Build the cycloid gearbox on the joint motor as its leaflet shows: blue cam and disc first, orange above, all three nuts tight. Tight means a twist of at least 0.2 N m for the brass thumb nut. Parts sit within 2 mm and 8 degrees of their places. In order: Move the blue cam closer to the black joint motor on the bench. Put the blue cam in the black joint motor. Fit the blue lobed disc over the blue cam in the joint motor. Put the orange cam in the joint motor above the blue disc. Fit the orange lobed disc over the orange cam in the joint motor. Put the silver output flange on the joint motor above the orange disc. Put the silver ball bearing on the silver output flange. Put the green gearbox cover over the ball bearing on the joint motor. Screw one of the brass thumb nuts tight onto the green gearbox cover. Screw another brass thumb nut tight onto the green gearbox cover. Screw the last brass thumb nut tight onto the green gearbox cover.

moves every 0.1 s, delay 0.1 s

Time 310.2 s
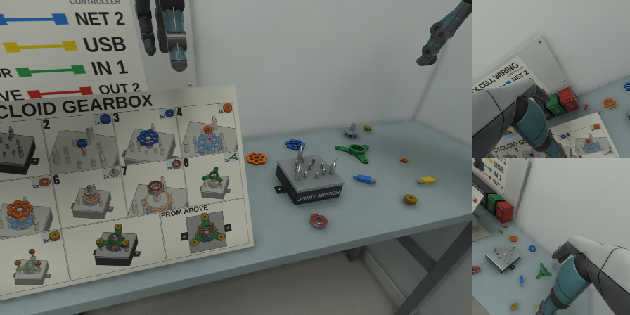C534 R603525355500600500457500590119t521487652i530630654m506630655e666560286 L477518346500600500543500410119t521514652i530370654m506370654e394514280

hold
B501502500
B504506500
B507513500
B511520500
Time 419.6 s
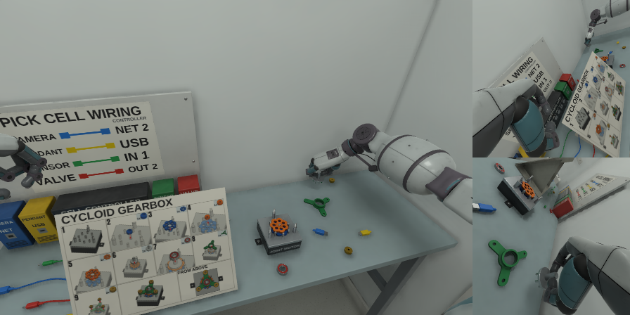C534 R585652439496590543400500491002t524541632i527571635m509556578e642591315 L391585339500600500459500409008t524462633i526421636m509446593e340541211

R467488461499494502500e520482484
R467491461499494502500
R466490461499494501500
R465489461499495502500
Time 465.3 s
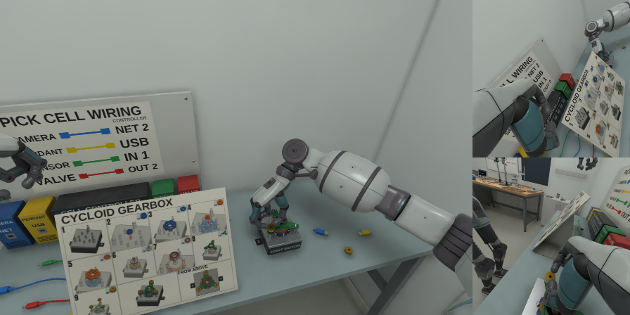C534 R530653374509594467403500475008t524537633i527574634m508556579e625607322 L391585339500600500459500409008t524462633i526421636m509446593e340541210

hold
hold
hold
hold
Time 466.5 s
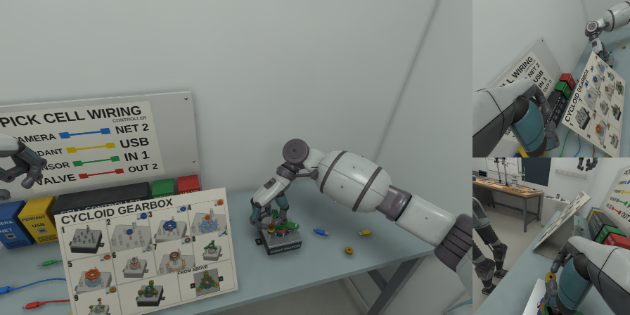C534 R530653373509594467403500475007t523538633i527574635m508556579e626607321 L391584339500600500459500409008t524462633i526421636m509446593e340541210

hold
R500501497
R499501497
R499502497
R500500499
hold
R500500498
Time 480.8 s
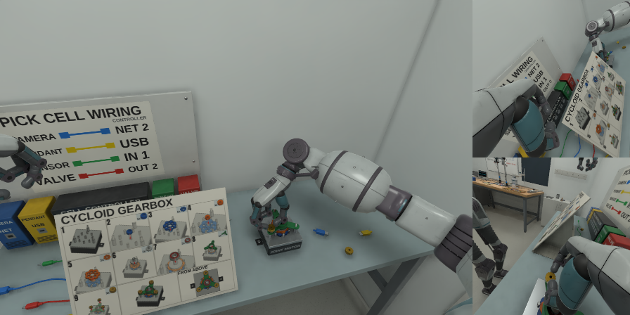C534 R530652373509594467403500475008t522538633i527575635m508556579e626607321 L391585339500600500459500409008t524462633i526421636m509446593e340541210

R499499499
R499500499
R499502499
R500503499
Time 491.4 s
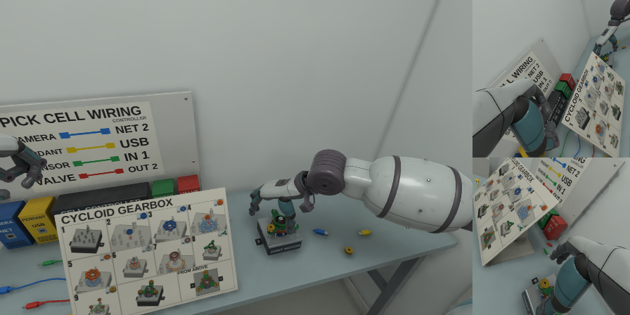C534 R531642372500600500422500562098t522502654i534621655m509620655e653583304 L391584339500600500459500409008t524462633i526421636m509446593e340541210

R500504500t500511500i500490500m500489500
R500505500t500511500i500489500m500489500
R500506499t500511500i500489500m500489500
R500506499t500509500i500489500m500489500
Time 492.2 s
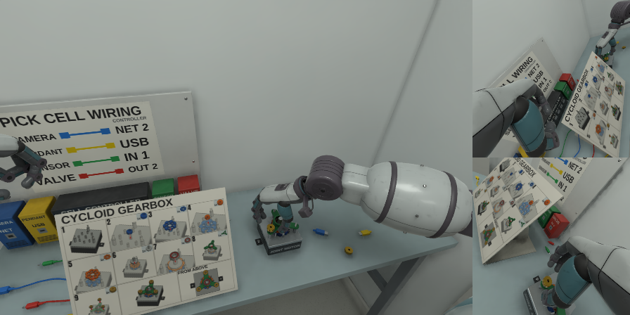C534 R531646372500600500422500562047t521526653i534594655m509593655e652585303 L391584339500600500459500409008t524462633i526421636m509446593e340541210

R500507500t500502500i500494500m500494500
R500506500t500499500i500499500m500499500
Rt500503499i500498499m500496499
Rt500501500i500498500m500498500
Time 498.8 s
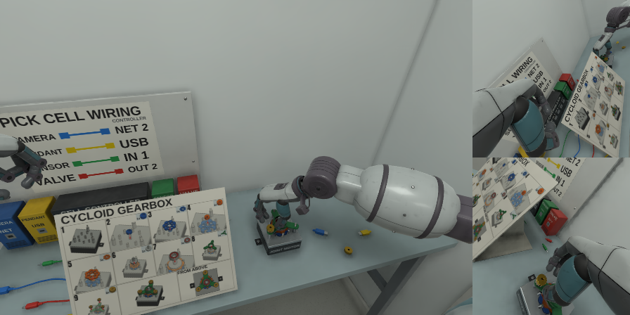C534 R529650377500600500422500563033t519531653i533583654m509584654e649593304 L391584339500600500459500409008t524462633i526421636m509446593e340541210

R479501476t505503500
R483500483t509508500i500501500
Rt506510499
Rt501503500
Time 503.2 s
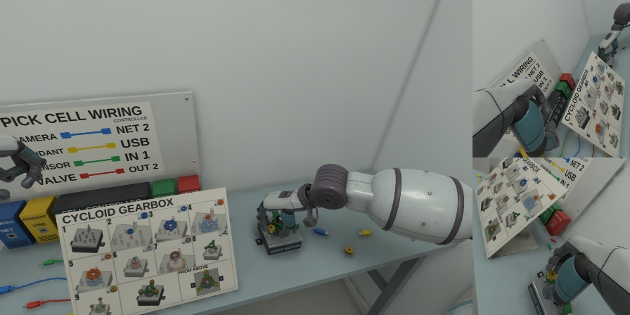C534 R535649372499600500422499562036t522532653i536591656m509586655e656580301 L391584339500600500459500409008t524462633i526421636m509446593e340541210

R483499523i498491499m500499500
R475501508i499495499
R478501490i500499500
R480501479
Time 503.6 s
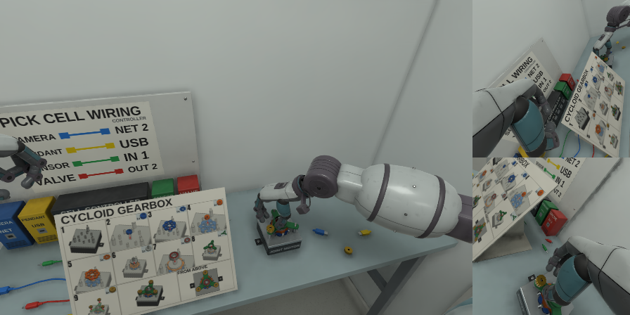C534 R529649377500600500422500563032t519531653i534583654m509583654e649593304 L391584339500600500459500409008t524462633i526421636m509446593e340541210

R481501474t505503500i500501500m500501500
R498502473t508508499
R519502476t504506499
R527501493t501501500
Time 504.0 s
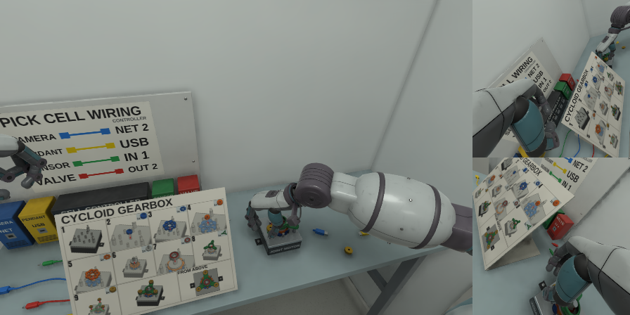C534 R527650367500600500422500563032t522532653i534584654m509584654e653589301 L391584339500600500459500409008t524462633i526421636m509446593e340541210

R523501511t499499500
R522501522m499494499
R520500523m499489498
R503500525m499489498
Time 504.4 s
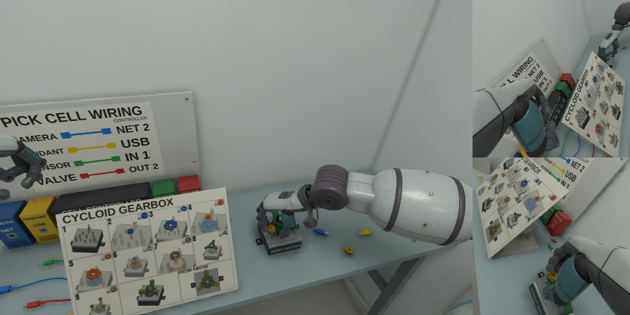C534 R535649371499600500422499562037t522532653i535590655m509589655e656579301 L391584339500600500459500409008t524462633i526421636m509446593e340541210

R484501526i497492499m500497499
R476503509i499494499m500501500
R479502492i500499500
R481503479
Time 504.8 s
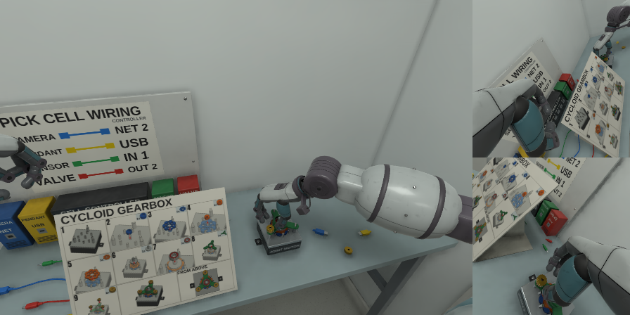C534 R529649377500600500422500563032t519531653i533583654m509583654e649593303 L391584339500600500459500409008t524462633i526421636m509446593e340541210

R481502474
R497501472t509507500
R518500476
R527501494t501502500
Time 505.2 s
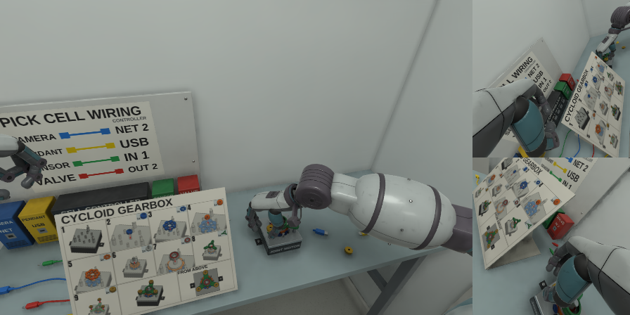C534 R527650367500600500422500563032t522531653i534584655m509584654e653589301 L391584339500600500459500409008t524462633i526421636m509446593e340541210

R523501513t499500500
R519502523
R515502521m498488497
R501502511m499490497
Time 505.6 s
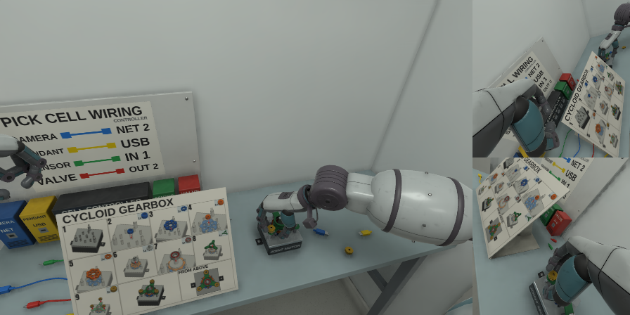C534 R534650371499600500422500562036t522532653i535588655m509589655e655582301 L391584339500600500459500409008t524462633i526421636m509446593e340541210

R491503503500498499500m500495499
R489503498500486499500i498493499m500501501e492507509
R495501499500473500500i499496499e495495511
R499499502500466500500i500499500m500503501
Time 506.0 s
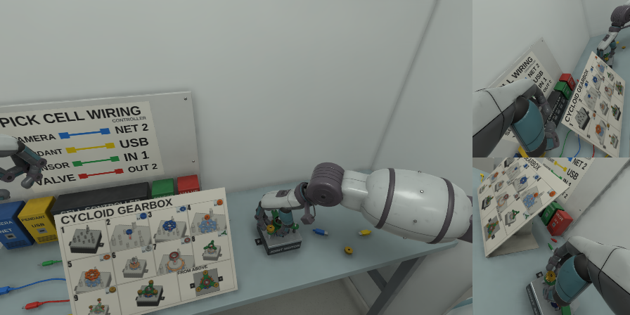C534 R531651372501600500415501552031t522532653i533583655m509582654e652585304 L391584339500600500459500409008t524462633i526421636m509446593e340541210

R500501500500463500500i500501500
R499499501500461501500
R499499501499461501500i500501500
R499500500499473500500
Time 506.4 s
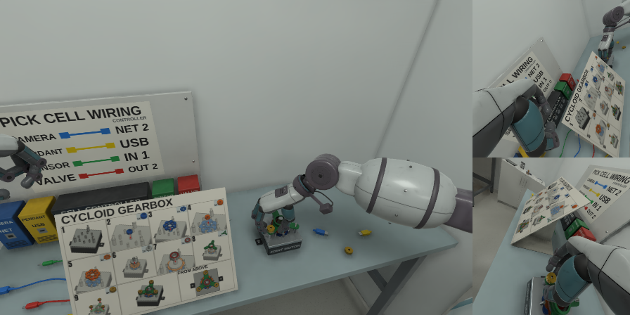C534 R532651372500600501400500502032t522532653i533584654m509585655e647591309 L391584339500600500459500409008t524462633i526421636m509446593e340541210

R499499501499488500500
R500499500
hold
Ri500499500m500498500
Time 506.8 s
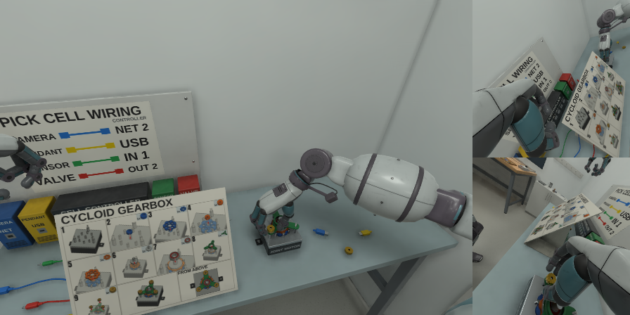C534 R531651372500600500401500485032t522532653i533584654m509585655e644593310 L391584339500600500459500409008t524462633i526421636m509446593e340541210

Rt500504500i500496500m500495500
Rm500494500
Rt500504500i500496500m500494500
Rt500503500i500495500m500494499
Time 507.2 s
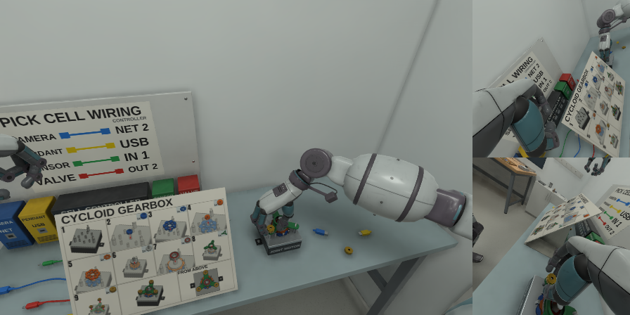C534 R531651372500600500401500485025t522535653i533580654m509580655e644593310 L391584339500600500459500409008t524462633i526421636m509446593e340541210

Rt500503500m500499499
Rt500503500i500495500
Rt500503500i500495500
Rt500504500i501500500
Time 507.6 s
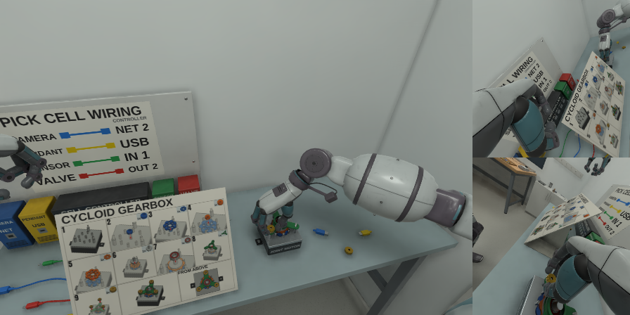C534 R531651372500600500401500485019t522538653i534576655m509579654e644593311 L391584339500600500459500409008t524462633i526421636m509446593e340541210

Rt500502499i500497499m500498499
Rt501514496i498492497m500492497
Rt502524491i497486495m499487495
R500500500500501500500t502520493i498488496m499489496
R500500500500506500500
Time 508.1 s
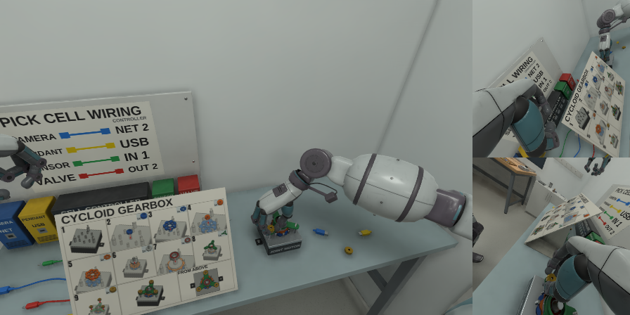C534 R531651372500600500401500486014t522541652i534574654m508577654e644593310 L391584339500600500459500409008t524462633i526421636m509446593e340541210

R500500501500511500500t503522492i498488496m500489495
R499500501500517500500t503526491i497487496m500487495
R499500501500520500500t504529489i497485495m500485494
R500500501501522500500i497486495m499485494
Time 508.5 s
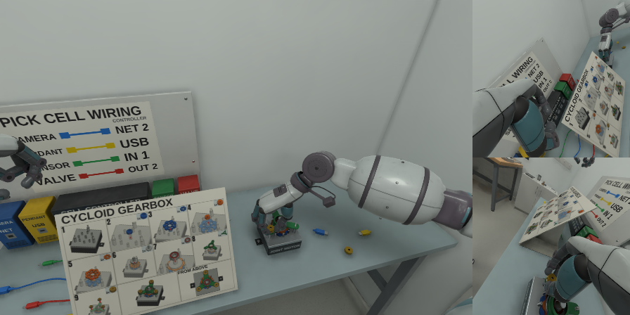C534 R531651372500600500400500507014t520541652i534572654m509578654e648589308 L391584339500600500459500409008t524462633i526421636m509446593e340541211

R500500502501523500500
R500500502501523500500
R500500503500523500500
R500500503501522500500
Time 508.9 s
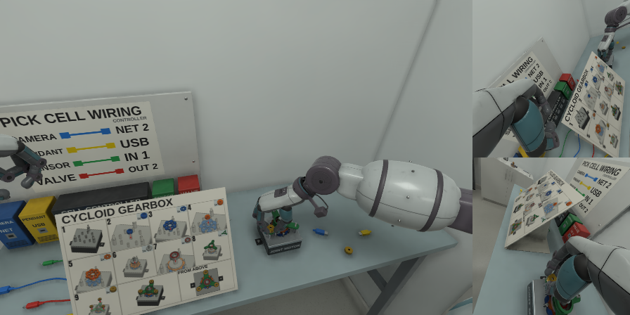C534 R531651372500600500407500537012t519542652i534571654m509578654e651585306 L391584339500600500459500409008t524462633i526421636m509446593e340541211

R501500503501523500500
R501500503501523500500
R501500504501523500500t509528489i498489496m499484493
R502500504501523500500
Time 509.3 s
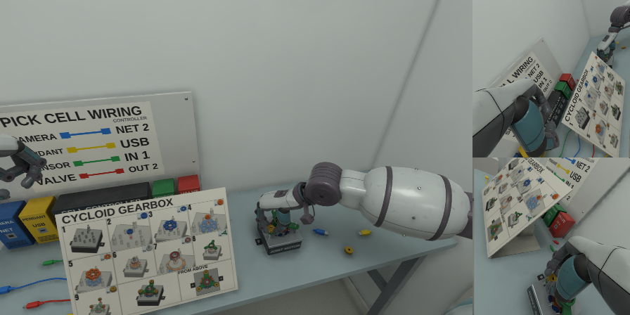C534 R531651372500600500423500564012t518542652i534570654m509578654e653585304 L391584339500600500459500409008t524462633i526421636m509446593e340541211

R502500504501523500500
R502500504500518500500
R502500504500512499500t511528489m499483492
R502500504501509499500
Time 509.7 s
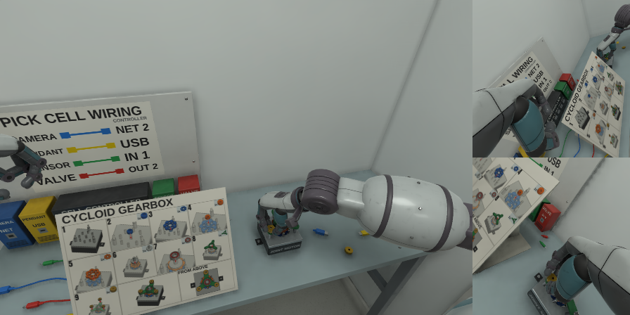C534 R531651372499600500440500580011t517542652i535569654m508578654e651590302 L391584339500600500459500409008t524462633i526421636m509446593e340541211

R501500501500497500500
hold
hold
R501501501500501500500
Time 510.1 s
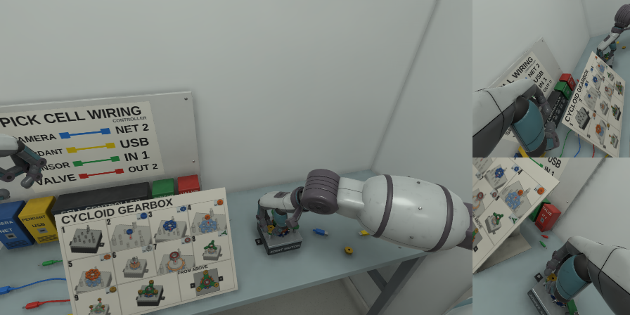C534 R530651371499600499437500578011t519542652i535570654m508578654e652589302 L391584339500600500459500409008t524462633i526421636m509446593e340541210

Rt511528489i496489495
R500500500500500500500
hold
Rt509529488i497488495m500481492
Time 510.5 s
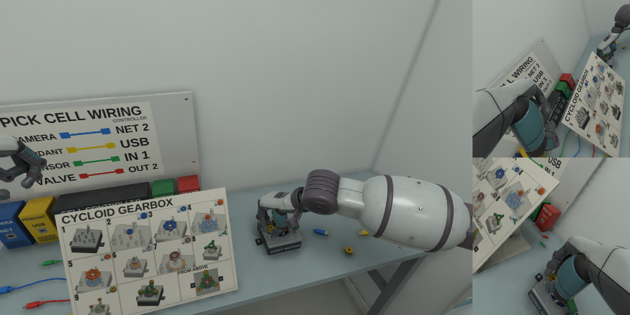C534 R530651371499600500437500578008t527545652i533569653m507578654e652589302 L391584339500600500459500409008t524462633i526421636m509446593e340541210

Rt501526490
Rt494518493i498488496m500480492
Rt491516493m501484494
hold
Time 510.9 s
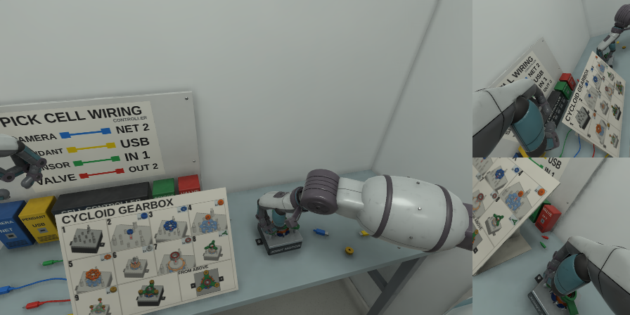C534 R530651371499600500437499578000t535560646i533568653m507576654e652590302 L391584339500600500459500409008t524462633i526421636m509446593e340541210

Rt495511496i498488495m500484493
Rt494506498i499491496m499486494
R504502500500499499500t491491503i500501499m500495497
R503502500500498499500t489476506i501511500m501504499
Rt488471508i500511500m501507500
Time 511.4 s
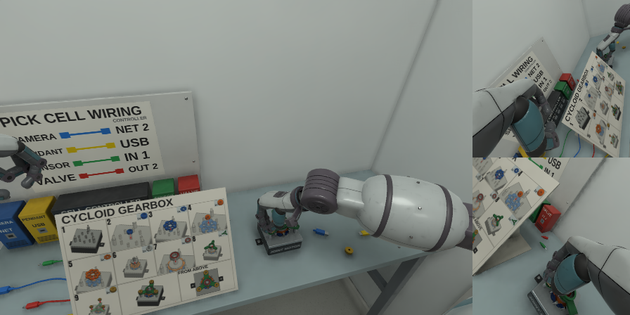C534 R530651372499600500436499577000t536561646i533572654m508576654e652590302 L391585339500600500459500409008t524462633i526421636m509446593e340541210

R504501500t487469508i500510500m501508500
R504500501t486476504
R501494501t493493500m500501500
R499488501t498501499
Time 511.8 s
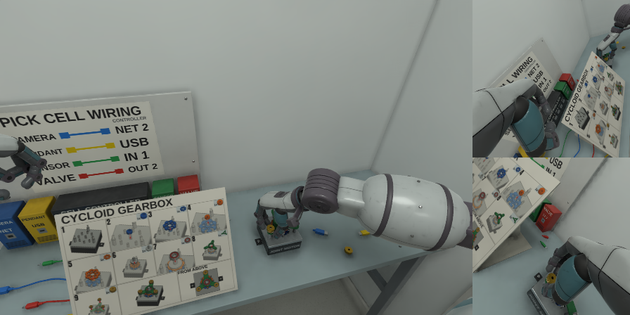C534 R530650372499600500436500577035t521528654i533583654m509585654e652588302 L391584339500600500459500409008t524462633i526421636m509446593e340541210

R499485500t501505500
R500484499
R501487499
R500490500
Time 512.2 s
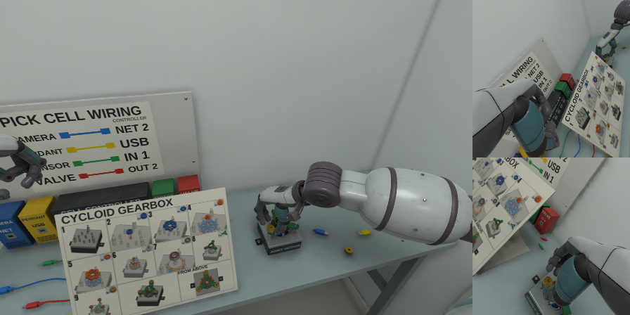C534 R531644372499600500436500577031t521532653i533583654m509583654e653585303 L391584339500600500459500409008t524462633i526421636m509446593e340541210

R500495500
hold
hold
hold
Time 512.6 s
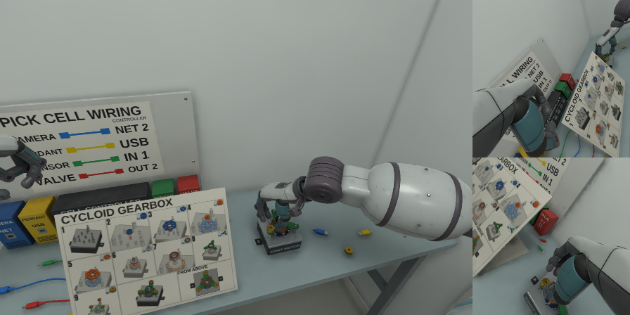C534 R531643372499600500436500577031t521532654i533583654m509583654e653585303 L391584339500600500459500409008t524462633i526421636m509446593e340541210

hold
hold
R499500501
hold
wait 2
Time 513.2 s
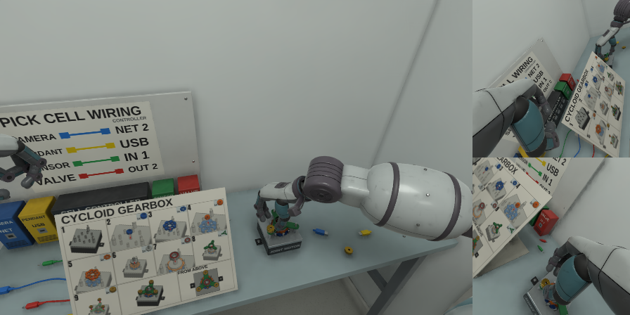C534 R530642372499600500436500577031t521532654i533583654m509583654e652585304 L391584339500600500459500409008t524462633i526421636m509446593e340541210

R506493500t500498499i500503500m500502500
R514488500m500503500
R523489500t500497500
R529495499
